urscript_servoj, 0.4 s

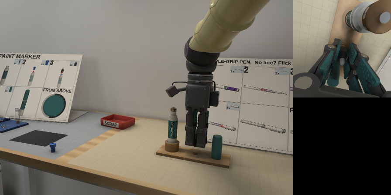R joints 124 26 52 102 -62 -66 -62, 734 -56 53, 0 0 -100, 85 52 0, 18. Torso joints 405. Camera 272 -453 269, 59 79 -18, 81 -59 2
servoj([2.1692, 0.4528, 0.9111, 1.7770, -1.0762, -1.1484, -1.0876])
rq_move(215)
set_torso([0.405])

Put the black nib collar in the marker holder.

servoj([2.1629, 0.4513, 0.9031, 1.7822, -1.0840, -1.1350, -1.0829])
rq_move(254)
